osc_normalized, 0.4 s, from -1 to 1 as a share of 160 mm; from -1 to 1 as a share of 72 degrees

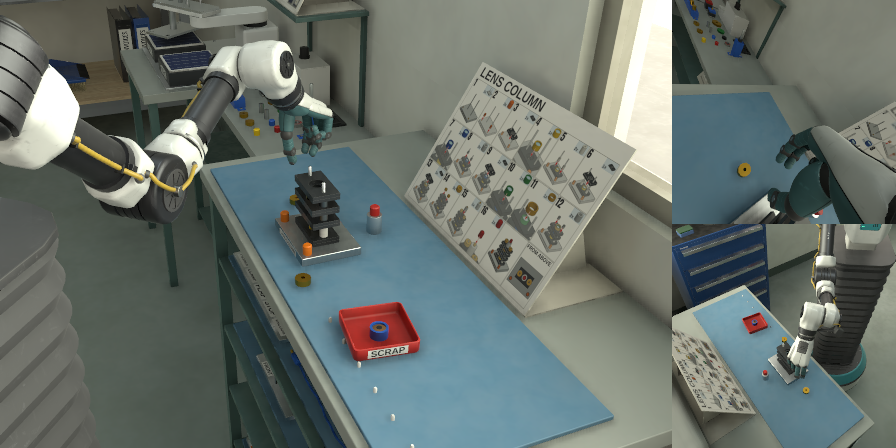R 647 -260 1005, 0 0 -100, 96 -28 0, 33, tips 15 23 124, 24 71 126, 6 71 126, -10 40 66, -21 39 59. Base. Camera -526 -709 1593, 82 27 -51, 31 -95 1

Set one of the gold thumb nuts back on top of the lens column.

[0.140, 0.108, -0.279, 0.000, -0.001, 0.227, 0.31, 0.000, 0.000, 0.000, 0.000, 0.000, 0.000, 0.000, 0.000, 0.000, 0.000, 0.000, 0.000, 0.000, 0.000, 0.000, 0.000, 0.000, 0.000]
